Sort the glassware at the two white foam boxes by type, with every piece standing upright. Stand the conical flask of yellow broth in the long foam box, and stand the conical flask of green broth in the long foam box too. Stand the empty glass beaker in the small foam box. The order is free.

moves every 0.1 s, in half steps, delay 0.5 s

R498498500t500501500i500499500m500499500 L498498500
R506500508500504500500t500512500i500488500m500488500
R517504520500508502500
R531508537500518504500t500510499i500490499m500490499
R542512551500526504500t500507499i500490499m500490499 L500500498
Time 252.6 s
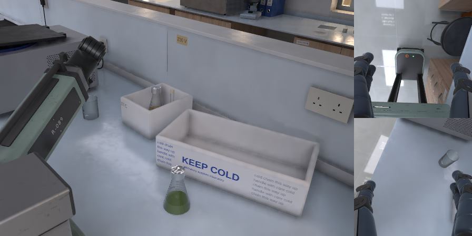C529 R415613492451573548550479584126t500425646i512574647m488574647e438577441 L301605434500600501572500570126t500575645i512426647m488426647e310555413

R550514563502536506500t500506500i500489500m500489500
R554514566502542506500t500506500i500495500m500495500
R554514566504548508500t500506500i500496500m500496500
R554514564504550508500t500499500i500496500m500496500
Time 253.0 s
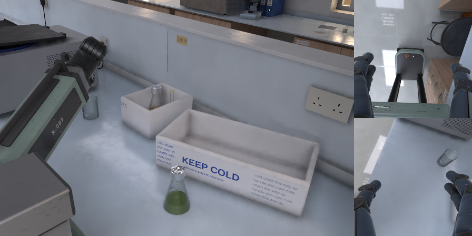C529 R418613495452573550554480582107t500437646i512561647m488561647e439578442 L300605434499600501572500570126t500575645i512426647m488426647e309555413

R550514563504550508500t500511501i500486500m500486500
R548514559504550508500t500503500i500499500m500499500
R544512557504550508500t500510500i500495500m500495500
R542512555506550508500t500498499i500506500m500506500
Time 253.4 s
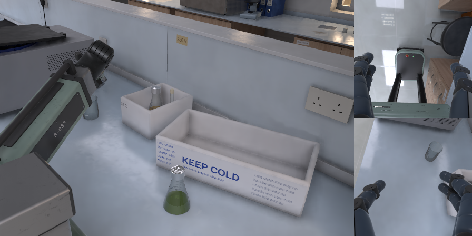C529 R427616506462571559571482568091t500445646i512552647m488552647e442581447 L301605434499600501572500570126t500575645i512426647m488426647e310555413

R542512555506550506500
R542512555508550506500
R540510553508550506500
R540510553508552506500
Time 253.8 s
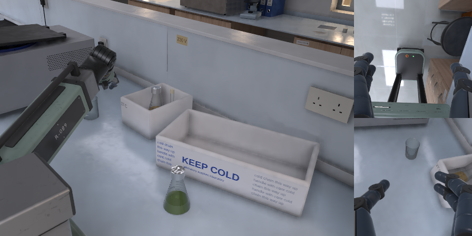C529 R436619516477568570588484544078t500451646i512546647m488546647e442584451 L301605434499600501572500570126t500575645i512426647m488426647e310555413

R540510553508550506500
R540512553508550506500
R540512555508550504500
R540510555508550504500
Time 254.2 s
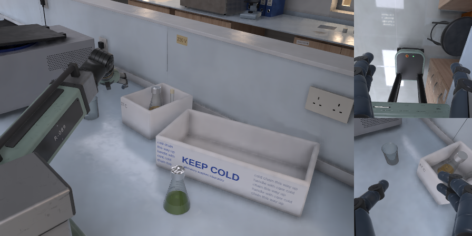C529 R444621527498564577598488513085t500448645i512550647m488550647e439587456 L301605434499600501572500570126t500575645i512426647m488426647e310555413

R542510557508550504500
R544512559510550504500
R546512561510550502500
R546514565510550502500
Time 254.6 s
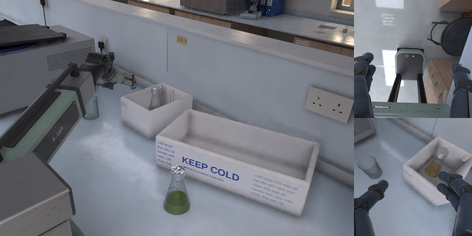C529 R451623535515562577599491488085t500448645i512550647m488550647e436590464 L301605434499600501572500570126t500575645i512426647m488426647e310555413

R550514567510550502500
R554514572510550502500
R554516572510548500500
R552514572510542500500
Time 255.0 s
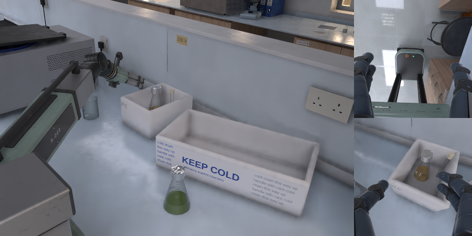C529 R460626546538558572590494457085t500448645i512550647m488550647e433593476 L301605434499600501572500570126t500575645i512426647m488426647e310555413

R548512563508534500500
R540510551506526500500
R527504533504516500500
R514502516
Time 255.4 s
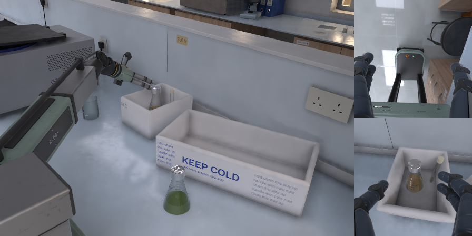C529 R468628556554556563577497436085t500448645i512550647m488550647e432596493 L301605434499600501572500570126t500575645i512426647m488426647e310555413

hold
hold
hold
hold
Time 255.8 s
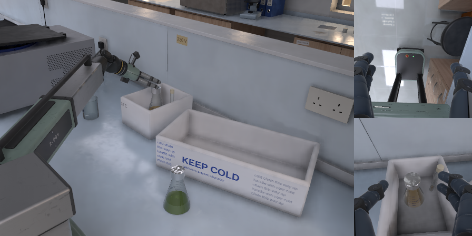C529 R476630565564553555565500424085t500448645i512550647m488550647e433599507 L301605434499600501572500570126t500575645i512426647m488426647e310555413

hold
R496496498
R496494498
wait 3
R506516504t500510500i500493500m500493500
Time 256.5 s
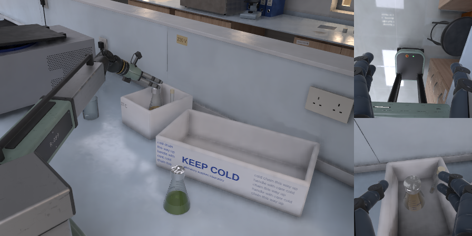C529 R476631566565553554564500423085t500448645i512550647m488550647e433600508 L301605434499600501572500570126t500575645i512426647m488426647e310555413

R512534510t500514500i500488500m500488500
R519554517t500512500i500488500m500488500
R521560519i500495500m500495500
R519556519t500499500
R514546516t500506499i500495499m500495499
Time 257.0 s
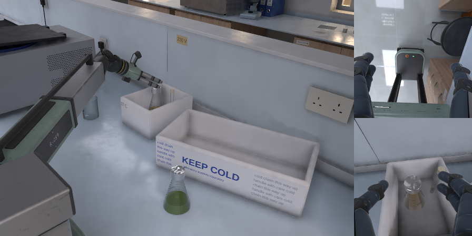C529 R476630566565553554564500423084t500449645i512550647m488550647e433600508 L301605434499600501572500570126t500575645i512426647m488426647e310555413

R508528510t500501500i500497500m500497500
Rt500507499i500494499m500494499
Rt500499500i500500501m500500501
Ri500501500m500501500
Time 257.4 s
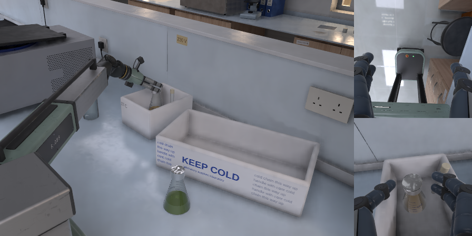C529 R479639569565553554564500423060t500462645i512539647m488539647e436608511 L301605434499600501572500570126t500575645i512426647m488426647e310555413

hold
hold
Rt500504500i500495500m500495500
hold
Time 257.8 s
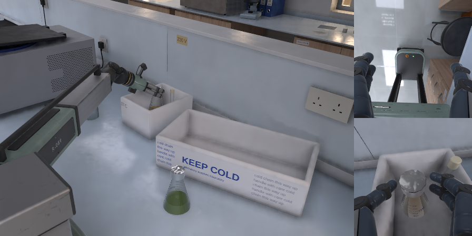C529 R481644571565553554564500423052t500466645i512535646m488535646e437611513 L301605434499600501572500570126t500575645i512426647m488426647e310555413

Rt500504500
Rt500504500i500495500m500495500
Rt500504500i500495500m500495500
Rt500504500i500495500m500495500
Rt500504500i500495500m500495500
Rt500504500i500495500m500495500
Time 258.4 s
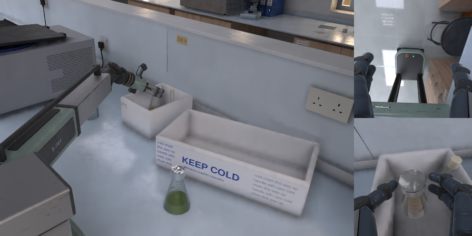C529 R481644571565553554564500423048t500467645i512532647m488532647e437611513 L301605434499600501572500570126t500575645i512426647m488426647e310555413

Rt500499500i500495500m500495500
Rt500503499i500497499m500497499
Rt500512497i500492498m500492498
Rt500521493i500487495m500487495
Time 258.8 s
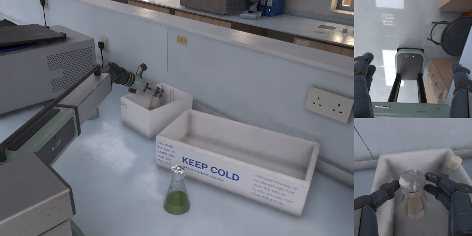C529 R481644571565553554564500423039t500471645i512527647m488527647e437611513 L301605434499600501572500570126t500575645i512426647m488426647e310555413

R498490498t500522492i500485495m500485495
R498474498t500522493i500484495m500484495
R498450498t500521493
R498428498 L498498498
R498416498i500483495m500484495
R498414498
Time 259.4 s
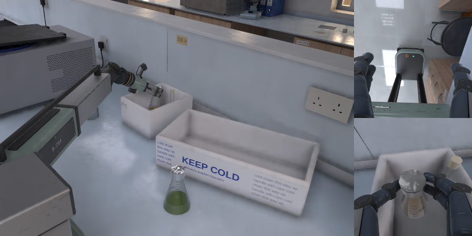C529 R481644571565553554564500423033t500474645i512524646m488524646e437611513 L301605434499600500572500570126t500575645i512426647m488426647e310555413

R498432498
R498458498
R500480498
hold
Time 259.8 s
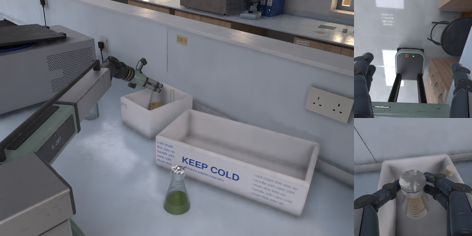C529 R481635571565553554564500423032t500474645i512524646m488524646e437603513 L301605434499600500572500570126t500575645i512426647m488426647e310555413

hold
hold
R498480498
R498460498
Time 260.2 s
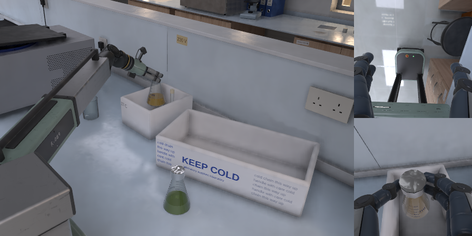C529 R481627571565553554564500423032t500474645i512524646m488524646e437596513 L301605434499600500572500570126t500575645i512426647m488426647e310555413

R498432498
R498410496
R500386492
R506372486500498500500
R523374463
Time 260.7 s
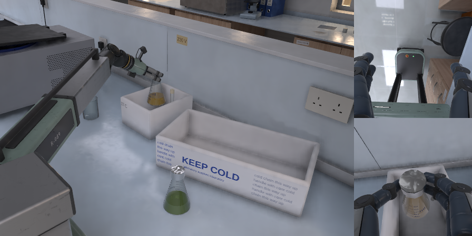C529 R481626571565553554564500423032t500474645i512524646m488524646e437594513 L301605434499600500572500570126t500575645i512426647m488426647e310555413

R542388437
R561424408500498498500
R571458392500496498500
R577492384
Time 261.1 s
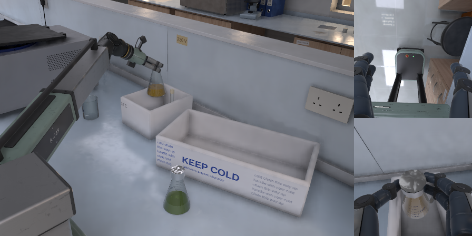C529 R481611570565553554564500423032t500474645i512524646m488524646e438580512 L301605434499600500572500570126t500575645i512426647m488426647e310555413

R579512382500496500500
R579524382
R579530382500496500500
R577536382
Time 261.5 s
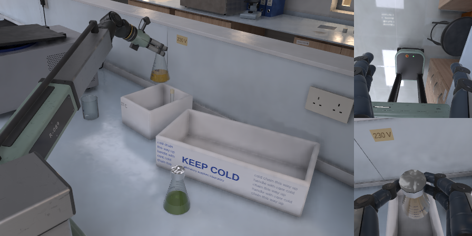C529 R488595560564553555565500424032t500474645i512524646m488524646e445569500 L301605434499600500572500570126t500575645i512426647m488426647e310555413

R577540384500496500500
R575548386
R573558390500498500500
R569572396
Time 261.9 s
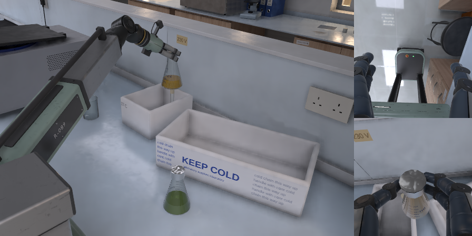C529 R503598538563553557567500426032t500474645i512524646m488524646e456572481 L301605434500600500572500570126t500575645i512426647m488426647e310555413

R561584406500498500500
R550602423
R538614441500498500500
R523620463
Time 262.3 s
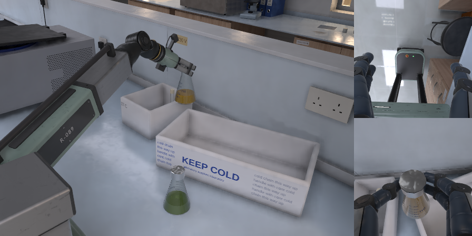C529 R514605522562553558569500427032t500474645i512524646m488524646e466580462 L301605434500600501572500570126t500575645i512426647m488426647e310555413

R511614480
R502596492
R498574496
R496550498
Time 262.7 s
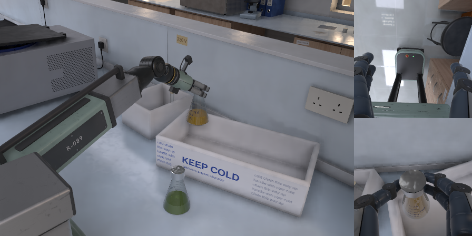C529 R524620507561553559569500428032t500474645i512524646m488524646e473593450 L301605434499600501572500570126t500575645i512426647m488426647e310555413

R496532498
R496516498
hold
hold
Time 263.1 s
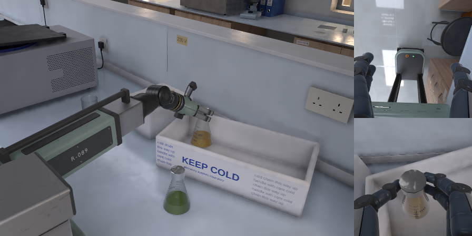C529 R527638503561553559570500428032t500474645i512524646m488524646e474608447 L301605434499600501572500570126t500575645i512426647m488426647e310555413

R498498500
hold
hold
Rt500510497i500491498m500492498
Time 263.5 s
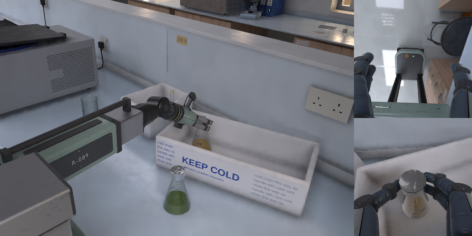C529 R527644503561553559570500428032t500474645i512524646m488524646e474611447 L301605434499600501572500570126t500575645i512426647m488426647e310555413

R498496500t500499500i500499500m500499500
R498494500t500498500i500502500m500502500
R498492500t500496500i500504500m500504500
R496486496t500490500i500512500m500512500
R492478492t500477500i500524499m500526499
R486460488t500469500i500531500m500540497
R476442487t500474501i500527500m500531499
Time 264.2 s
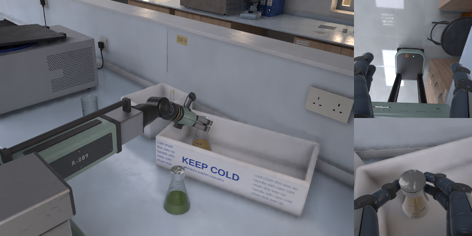C529 R527644503561553559570500428036t500472645i512525647m488525646e474611447 L301605434499600501572500570126t500575645i512426647m488426647e310555413

R454422489500496500500t500485500i500516500m500514500
R430412498498494500500m500501501
R402424515498490502500
R385444533496488502500
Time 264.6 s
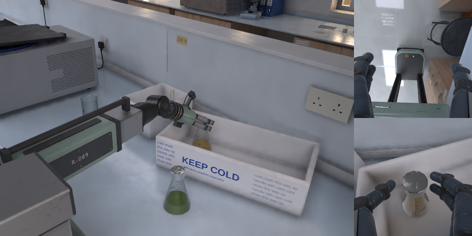C529 R526641502561553559570500428081t500451646i512547647m488550647e473609446 L301605434499600501572500570126t500575645i512426647m488426647e310555413

R375470550496486504500m500499500
R372490562496484504500
R374508568496484504500
R374520572494482504500
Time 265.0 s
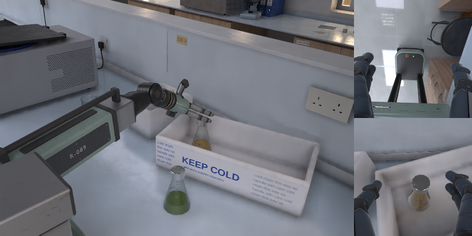C529 R516629502559554560572500430110t500436646i512563647m488564647e466598445 L301605434499600501572500570126t500575645i512426647m488426647e310555413

R376524572494482504500
R378526572494480504500
R378526572494480504500
R378528574494478504500
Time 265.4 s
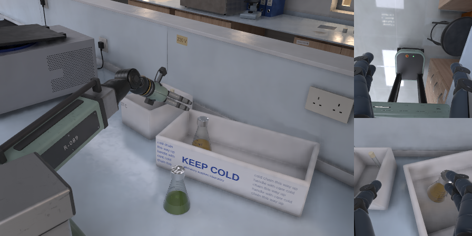C529 R493626513552557564578500437110t500436646i512563647m488563647e453595450 L301605434499600501572500570126t500575645i512426647m488426647e310555413

R378528574494478504500
R378526574494478504500
R378526572494478504500
R378526572494480504500
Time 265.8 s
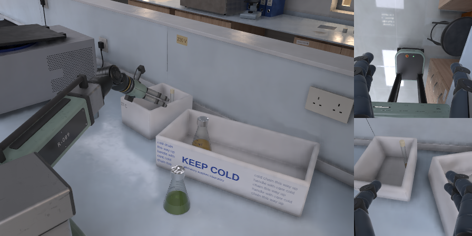C529 R475630524545560567583499445110t500436646i512563647m488563647e441597459 L301605434499600501572500570126t500575645i512426647m488426647e310555413

R378528572492480504500
R378528574492480504500
R378526574494482504500
R378526574494482502500
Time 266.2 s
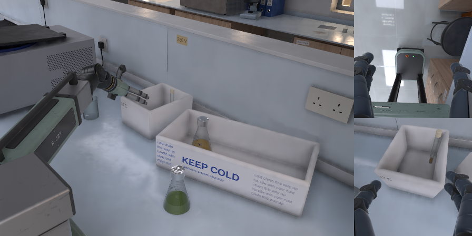C529 R452636538534563570590499457110t500436646i512563647m488563647e430599469 L301605434499600501572500570126t500575645i512426647m488426647e310555413

R380526572496484502500
R382526569496486502500
R394522563496488502500
R408518553498490502500
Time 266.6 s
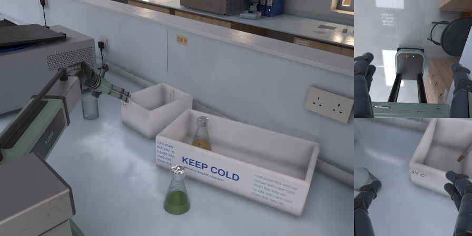C529 R434641549526567570594500465110t500436646i512563647m488563647e418601481 L301605434499600501572500570126t500575645i512426647m488426647e310555413

R429514540498492500500
R451510527
R470504517
hold
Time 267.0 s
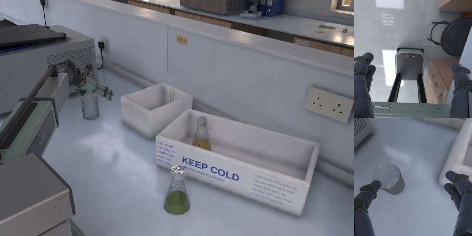C529 R415645561520569570596500473110t500436646i512563647m488563647e405604493 L300605434499600501572500570126t500575645i512426647m488426647e310555413

hold
hold
R500498498
hold
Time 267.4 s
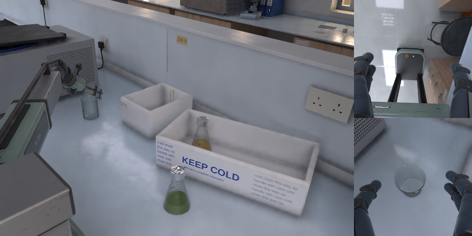C529 R405648567517569570597500476110t500436646i512563647m488563647e398606499 L300605434500600501572500570126t500575645i512426647m488426647e310555413

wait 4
R502516506t500512500i500489500m500488500
R504534514
R507554524t500510500i500490500m500490500
R505560528t500505500i500496500
R505556526t500495500i500499500
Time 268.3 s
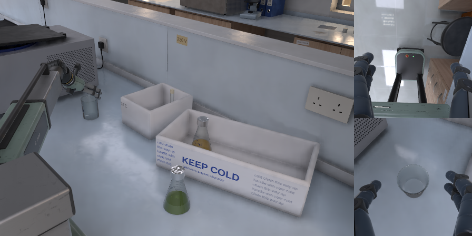C529 R405648567517569570597500476110t500436646i512563647m488563647e397606499 L300605434500600501572500570126t500575645i512426647m488426647e310555413

R505544520t500503501i500493500m500492500
R502528510t500502500i500498500m500499500
Rt500507500i500496500m500496500
R500502500t500501499i500502500m500503500
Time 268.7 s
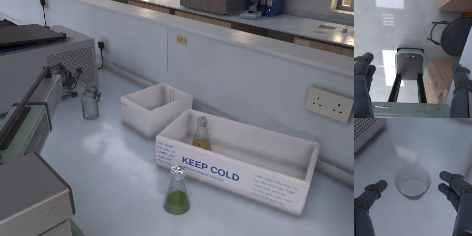C529 R406655570517569570597500476087t500448646i512552647m488551647e398612503 L300605434500600501572500570126t500575645i512426647m488426647e310555413

hold
hold
Rt500505500i500496500m500495500
Ri500496500m500495500
